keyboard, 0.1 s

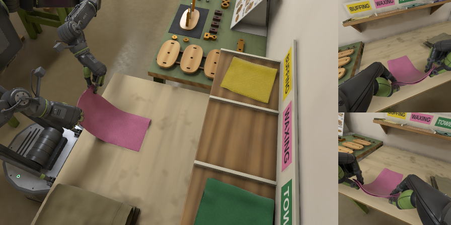R -292 771 520, 9 90 43, 96 3 -26, 0, tips 15 38 126, 19 52 126, 7 45 62, -10 43 56, -22 42 51. L -261 771 638, -14 90 -41, -97 -4 26, 0, tips 14 -39 125, 16 -53 126, 6 -45 63, -10 -43 56, -22 -42 51. Base. Camera 896, 3 82 57, 100 -4 0

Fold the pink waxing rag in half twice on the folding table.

R> d2 r6 s1 i1 j3 L> d2 r5 s1 i1 q1 j3
